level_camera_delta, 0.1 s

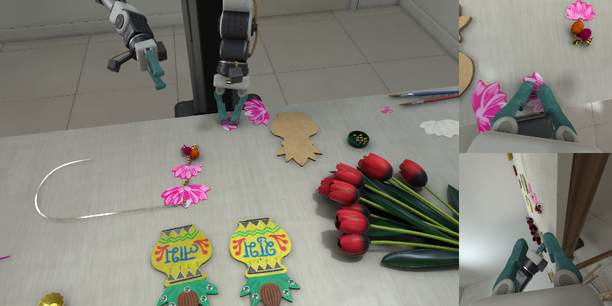R -180 491 722, 43 24 -87, -10 97 22, 26. L -18 545 643, -11 86 -50, -98 0 21, 10. Camera 1311, -2 72 69, 100 3 0

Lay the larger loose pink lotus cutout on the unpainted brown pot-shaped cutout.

R500500500 L497506519502500499501
